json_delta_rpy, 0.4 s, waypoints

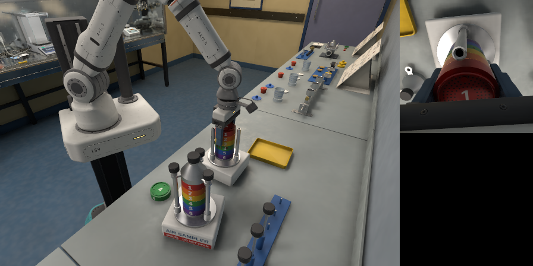R 370 365 151, -1 0 -100, 42 -91 0, 70. Base. Camera 895 -47 613, -72 42 -56, 51 86 0

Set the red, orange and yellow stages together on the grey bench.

{"arm": {"position": {"x": -0.3, "y": 0.1, "z": 55.9}, "grip": 0.56}, "base": {"forward": 0.2, "left": 0.0, "turn_left": 0.0}}
